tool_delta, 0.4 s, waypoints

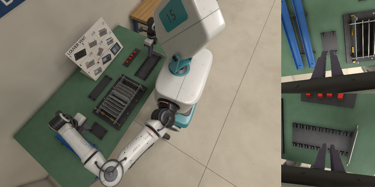R 19 824 689, -6 99 -9, 54 11 84, 13. L -384 775 94, 0 100 0, 54 0 84, 13. Base. Camera 929, -7 92 38, 100 7 0

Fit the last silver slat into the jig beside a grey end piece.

R496585507488499500500 L500500500500500500500 B500500500
